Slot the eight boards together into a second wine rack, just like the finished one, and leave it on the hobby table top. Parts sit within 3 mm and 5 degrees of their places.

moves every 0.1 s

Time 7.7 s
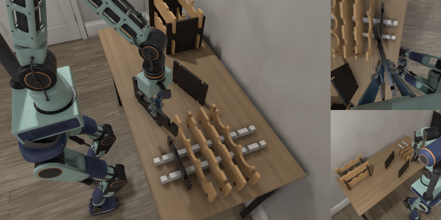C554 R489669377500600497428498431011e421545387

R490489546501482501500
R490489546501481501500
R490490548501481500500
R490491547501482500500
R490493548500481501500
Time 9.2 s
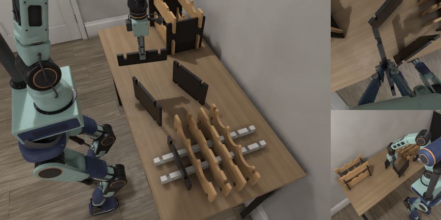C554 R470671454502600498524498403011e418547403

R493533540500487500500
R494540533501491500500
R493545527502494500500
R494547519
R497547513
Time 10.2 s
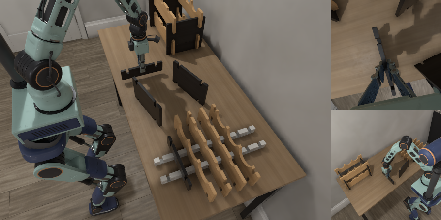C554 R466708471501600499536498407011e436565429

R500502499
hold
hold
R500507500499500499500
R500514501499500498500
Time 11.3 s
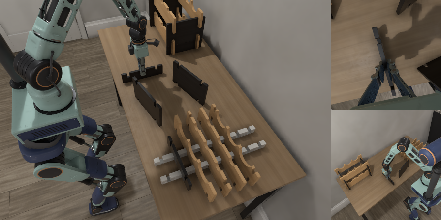C554 R466713471503600498536497407011e437569434

hold
hold
R500500500
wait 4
R500500500500500500527
hold
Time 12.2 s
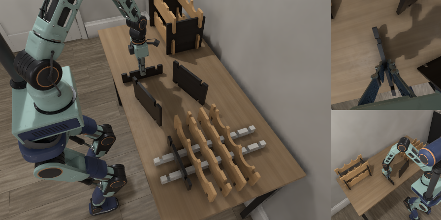C554 R466713471503600498536497407014e437569433

hold
hold
hold
hold
R500498500
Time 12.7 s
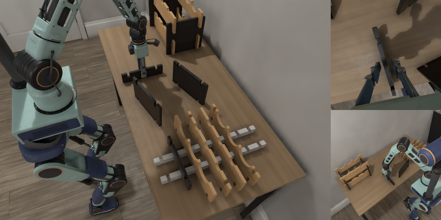C554 R466713471503600498536497407038e437569433

R500492500
R499483500
R500469499
R501458498
R503452493
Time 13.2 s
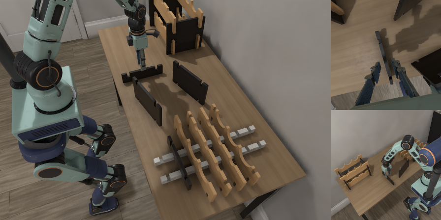C554 R466701470503600498536497407038e432561427

R505451486500501500500
R508455475500504500500
R511462466499507500500
R515470459499512501500
R516479457500516501500
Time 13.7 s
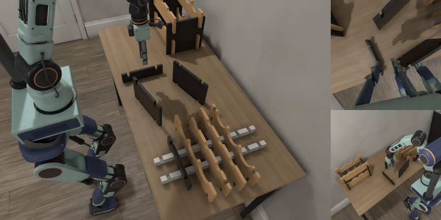C554 R472677454503600498522497403038e423550410

R516485456500518501500
R515488453499519500500
R515491453499519500500
R514494453499519500500
R515497454500519500500
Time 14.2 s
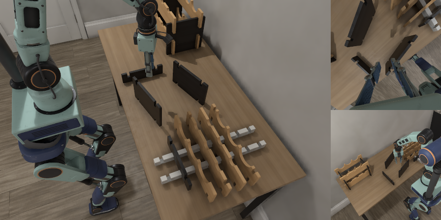C554 R481672429502600498487498401038e419546399

R515500454500518500500
R516502453500518500500
R516502453499519500500
R515502454499519500500
R515503454500519500500
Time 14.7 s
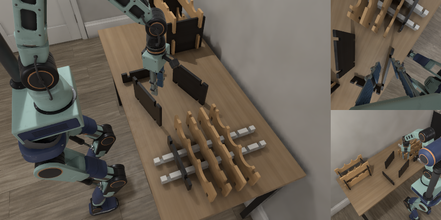C554 R490673404501600498454498411038e422546394

R516505454500518500500
R516506454499518500500
R516505454499519500500
R516504456500519500500
R516505456500518500500
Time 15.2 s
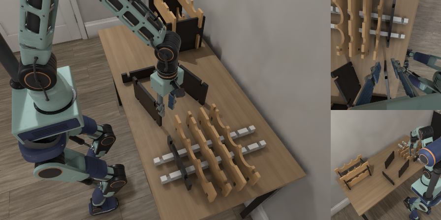C554 R500675379499600498426498433038e432549391

R516506457500518500500
R516508455499519499500
R516511453499518499500
R516515454500516499500
R515517458500512500500
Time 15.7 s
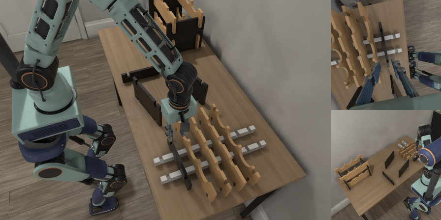C554 R509682354498600499409498460038e445556385

R511519466499507500500
R507520475499503499500
R504517487
R501512495
R500506499
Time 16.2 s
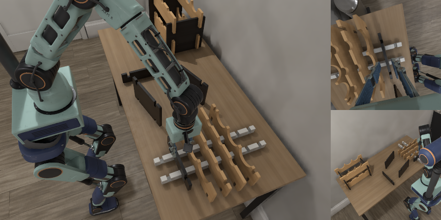C554 R512690345499600499407498464038e454563380

hold
hold
R500501500
R500509501500501500500
R500518501
R499529501
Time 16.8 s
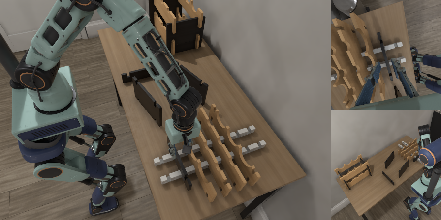C554 R512694345499600498407498464038e456565380

R498536501
R499534501
R500528500
R500519501
R500513500
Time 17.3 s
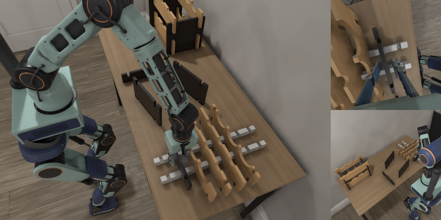C554 R512710345499600498407498465038e464573377

R500506500
hold
hold
hold
R500500500500500500462
hold
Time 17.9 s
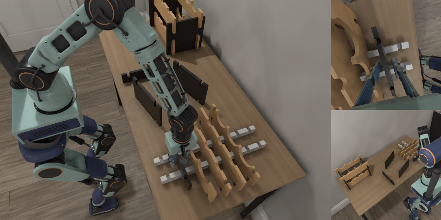C554 R512712345499600498407498464037e465574377

hold
hold
hold
hold
R500499500
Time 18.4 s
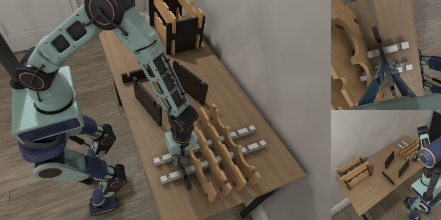C554 R512712345499600498407498464011e465574377

R500492500
R500482501
R500470500
R500461500
R499453500
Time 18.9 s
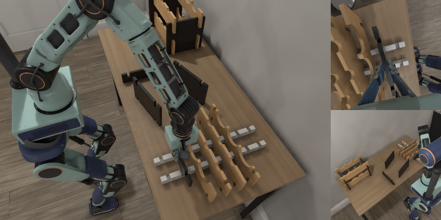C554 R512700346499600498407499465011e459567379

R498448502
R497447508
R496448516
R492455527500498501500
R488463536500496501500
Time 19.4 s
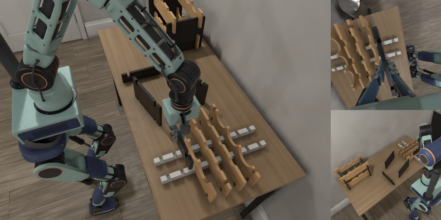C554 R509672352499600498407499463011e442554385

R485473543500494501500
R485479549500491501500
R484486552500488500500
R483490552501487500500
R481494552501486501500
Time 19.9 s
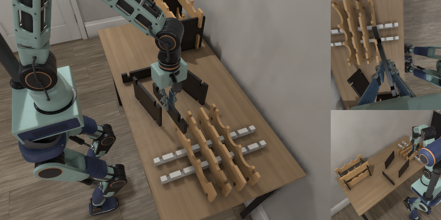C554 R500662379500600498415499447011e424546390

R480496553501486501500
R479500555500486501500
R479503555500486500500
R481506554501486500500
R483506552501486501500
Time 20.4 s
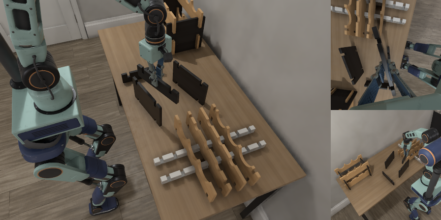C554 R489662407501600497431498427011e415544392

R483506552501486501500
R483507552501486500500
R481508553501486500500
R482509554501486500500
R483510552501487500500
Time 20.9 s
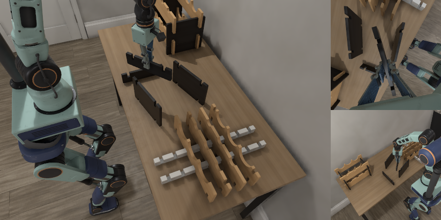C554 R478667436501600497453498412011e416545399

R482511551501487501500
R482511551501486500500
R483511551501486500500
R484512551501487500500
R483514551500486500500
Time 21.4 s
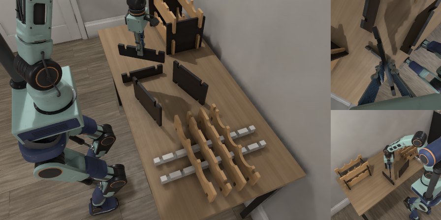C554 R468673464501600498477498403011e420550412

R482514551500486500500
R481513551501487500500
R482514552501487500500
R483515551501487500500
R482517551501486500500
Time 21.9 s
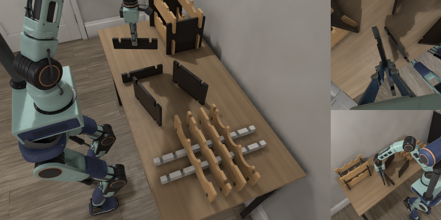C554 R457681492501600497502497400011e424559429

R482517551501486500500
R482518552501487500500
R482518551501488500500
R483519549502488500500
R483521548502489500500
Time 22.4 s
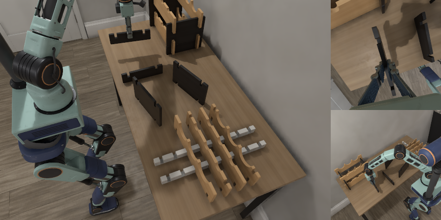C554 R447690517501600497524497403011e424575447

R484524546501492499500
R486527543501494499500
R489526535
R493524525501499500500
R496519514
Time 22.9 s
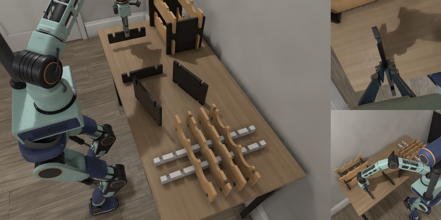C554 R439705539502600498536497407011e422595462

R499513506
R501506502
hold
hold
R500499499
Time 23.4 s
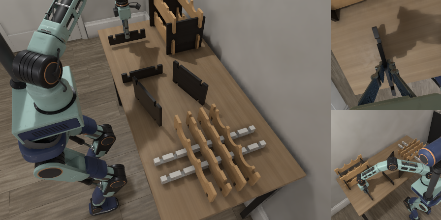C554 R438709541502600499536498407011e422599463

R500500499
R500507499
R499514499
R499515499499499500500
R499510499
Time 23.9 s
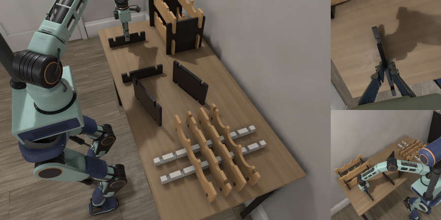C554 R438712541502600498536498407011e422601464

R500504500
hold
hold
R500500500
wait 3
R500500500500500500527
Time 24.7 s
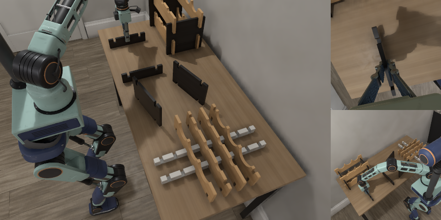C554 R438714540502600498536497407011e422602465

hold
hold
hold
hold
hold
R500497500
